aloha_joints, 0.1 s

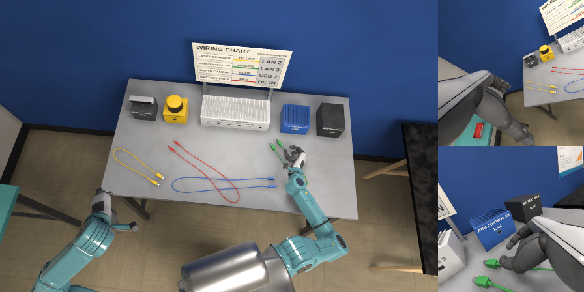R joints -11 41 7 104 -18 -45 137, 480 -533 47, 86 6 -50, 9 -100 4, 8, tips 16 30 123, 16 62 124, 6 43 73. L joints 125 48 -59 110 94 -115 61, 391 227 488, 0 0 -100, -100 0 0, 96, tips 15 12 123, 21 -106 124, 4 -106 125. Torso joints 341. Base. Camera 85 21 1434, 36 -17 -92, -41 -91 1
[2.179, 0.840, -1.037, 1.917, 1.633, -2.007, 1.065, 1.00, 0.015, 0.012, 0.123, 0.021, -0.106, 0.124, 0.004, -0.106, 0.125, -0.196, 0.716, 0.128, 1.821, -0.312, -0.781, 2.395, 0.09, 0.016, 0.030, 0.123, 0.016, 0.062, 0.124, 0.006, 0.043, 0.073, 0.341, 0.000, 0.000, 0.000]

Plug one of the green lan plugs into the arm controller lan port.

[2.179, 0.841, -1.037, 1.917, 1.633, -2.007, 1.065, 1.00, 0.015, 0.012, 0.123, 0.021, -0.106, 0.124, 0.004, -0.106, 0.125, -0.196, 0.712, 0.127, 1.819, -0.316, -0.779, 2.395, 0.15, 0.015, 0.025, 0.124, 0.015, 0.067, 0.125, 0.006, 0.043, 0.074, 0.341, 0.000, 0.000, 0.000]
